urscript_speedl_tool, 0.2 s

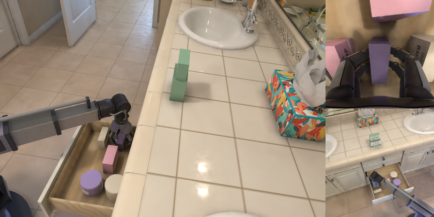R -113 907 728, 0 100 0, -99 0 16, 26, tips 18 -21 147, 18 21 147, -18 20 146, -18 -22 146. Camera 930, 7 67 74, 100 -10 0

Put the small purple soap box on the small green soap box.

speedl(in_tool([0.000, 0.000, -0.070, 0.00, 0.00, 0.00]), a=5)
rq_move(232)
set_thumb([0.000, 0.000, 0.000])
set_index([0.000, 0.000, 0.000])
set_middle([0.000, 0.000, 0.000])
set_ring([0.000, 0.000, 0.000])
